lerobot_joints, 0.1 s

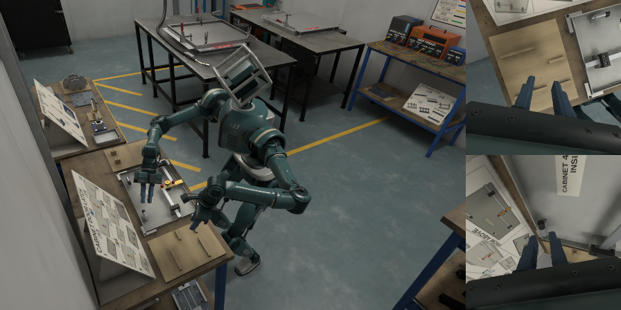R joints 72 17 -71 85 -116 59 149, 570 72 67, 39 56 -73, -89 4 -45, 21. L joints 89 73 -75 106 -86 81 1, 480 337 138, 32 -21 -92, -53 -85 0, 30. Torso joints 338. Base. Camera 813 1014 1055, -46 -64 -62, -83 55 5
{"right_j1.pos": 71.8, "right_j2.pos": 16.6, "right_j3.pos": -70.9, "right_j4.pos": 85.1, "right_j5.pos": -115.9, "right_j6.pos": 59.1, "right_j7.pos": 148.6, "right_grip.pos": 19, "left_j1.pos": 89.4, "left_j2.pos": 73.4, "left_j3.pos": -75.1, "left_j4.pos": 105.7, "left_j5.pos": -86.2, "left_j6.pos": 81.1, "left_j7.pos": 0.6, "left_grip.pos": 27, "t1.pos": 338.2, "forward.pos": 0.0, "left.pos": 0.0, "turn_left.pos": 0.0}

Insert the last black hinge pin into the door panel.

{"right_j1.pos": 74.5, "right_j2.pos": 17.6, "right_j3.pos": -72.2, "right_j4.pos": 88.0, "right_j5.pos": -116.3, "right_j6.pos": 62.8, "right_j7.pos": 146.0, "right_grip.pos": 55, "left_j1.pos": 89.4, "left_j2.pos": 73.5, "left_j3.pos": -75.1, "left_j4.pos": 105.7, "left_j5.pos": -86.2, "left_j6.pos": 81.1, "left_j7.pos": 0.6, "left_grip.pos": 64, "t1.pos": 338.2, "forward.pos": -0.2, "left.pos": 0.0, "turn_left.pos": 0.0}
